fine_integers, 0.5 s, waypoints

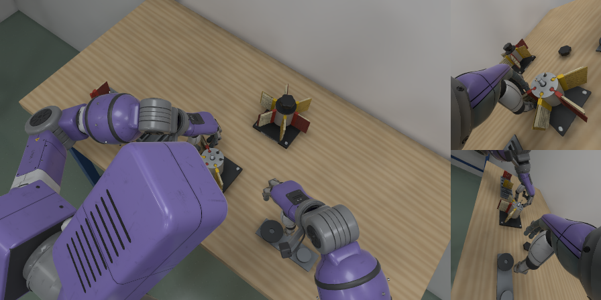R 442 -140 1002, 1 2 -100, 51 86 2, 73, tips 15 3 125, 24 91 126, 6 91 125, -10 40 66. L 506 124 931, 2 0 -100, -91 41 -2, 21, tips 15 -29 125, 24 -65 125, 7 -66 125, -10 -40 65. Base. Camera 115 -203 1852, 39 26 -88, 60 -80 3
44163,-14044,100169,8233,30269,330,7327,1491,305,12472,2376,9131,12551,640,9133,12520,-1009,4026,6633,50634,12376,93108,-16918,26244,-175,2147,1503,-2870,12462,2375,-6479,12517,651,-6555,12547,-992,-4011,6521,0,0,0

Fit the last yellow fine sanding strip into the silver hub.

44161,-14065,100171,8234,30269,332,7350,1503,274,12471,2375,9100,12477,639,9190,12520,-1016,4027,6646,50112,16165,99068,-14445,27736,-164,2212,1515,-2884,12412,2384,-6473,12513,658,-6567,12544,-994,-4007,6528,10,7,0
